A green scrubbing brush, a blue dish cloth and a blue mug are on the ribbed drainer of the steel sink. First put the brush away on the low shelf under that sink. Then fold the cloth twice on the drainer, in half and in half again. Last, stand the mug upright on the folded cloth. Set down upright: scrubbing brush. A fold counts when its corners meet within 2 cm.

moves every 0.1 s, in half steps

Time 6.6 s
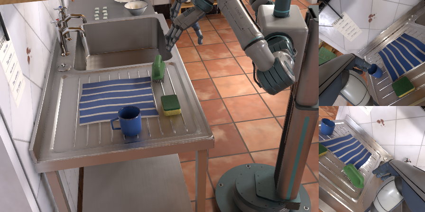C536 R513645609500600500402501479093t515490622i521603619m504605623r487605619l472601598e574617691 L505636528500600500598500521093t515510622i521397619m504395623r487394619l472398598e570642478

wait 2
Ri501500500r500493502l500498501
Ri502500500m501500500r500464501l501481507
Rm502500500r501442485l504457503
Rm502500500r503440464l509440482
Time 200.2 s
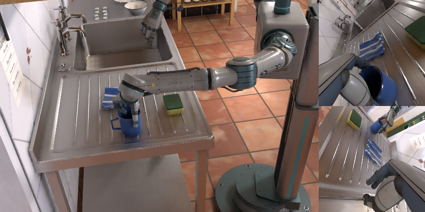C536 R472674620472594518464507407020t515530622i524565623m506565623r491531578l482532570e570598654 L455693501496600498539500408089t515504622i523401620m506400623r492469578l482468570e547645489

Lt500495500i500504501m500505500
Lt500495500i500516503m500505500
Lt500495500i500517503m500505500
Lt500498500i500508501m500505500
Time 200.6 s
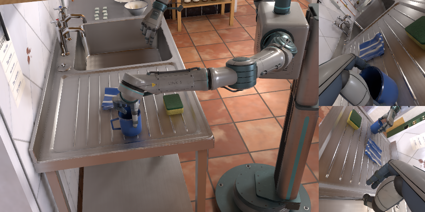C536 R472674620472594518464507407020t515530622i524565623m506565623r491531578l482532570e570598654 L455693501496600498539500408077t515501622i524411623m506407623r492469578l482468570e547645489

Lt500499500i500502500m500505500
Lt500499500m500505500
Lm500505500
Lm500505500
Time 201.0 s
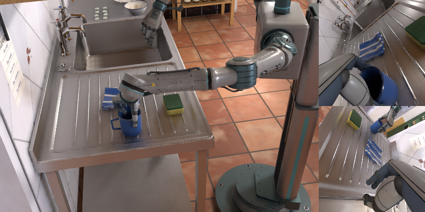C536 R472674620472594518464507407020t515530622i524565623m506565623r491531578l482532570e570598654 L455693501496600498538500408074t515501622i524412622m506413623r492469578l482468570e547645489

Lm500501500
Lt500492501i500507501m500503500r500500499
Lt500483500i499511501m500507499r500501496l501500497
Lt501475499i499514500m500511498l501501496
Lr500501496
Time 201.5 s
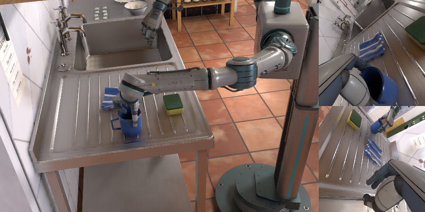C536 R473674620472594518464507407020t515530622i524565623m506565623r491531578l482532570e570598654 L455693501496600498539500408071t515500622i524414623m506415623r492469576l483468567e547645489

Lr500501496l501501496
Li499511500r500501496l501500496
Lr500501496l501500496
Lr500501496l501500496
Lr500501496l501500496
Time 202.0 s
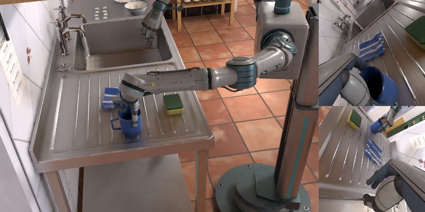C536 R473674620472594518464507407020t515530622i524565623m506565623r491531578l482532570e570598654 L455693501496600498539499408070t515500623i524415623m507414623r492471570l483469561e547645489

Lr500501496
Lr500501496l500500498
hold
Lt502477499r500500497l500500499
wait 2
L500494500r500499498
